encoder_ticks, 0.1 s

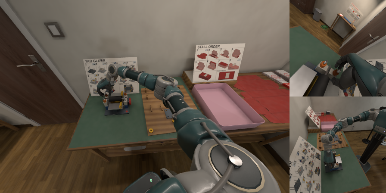R joints 73 25 -73 57 97 -58 -42, 691 -46 113, 3 4 -100, 43 90 4, 32, tips 14 23 124, 24 71 125, 6 71 125, -10 41 61, -22 40 55. Torso joints 699. Base. Head -30 47. Camera 124 -43 620, 59 -34 -73, -50 -86 0
2882,2338,1214,2702,3152,1392,1567,32,14,23,124,24,71,125,6,71,125,-10,41,61,-22,40,55,699,0,0,2048,1704,2583

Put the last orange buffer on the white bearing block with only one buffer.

2882,2339,1214,2704,3152,1392,1569,32,15,23,125,24,71,125,6,71,125,-10,39,64,-21,39,58,699,0,0,2048,1705,2583
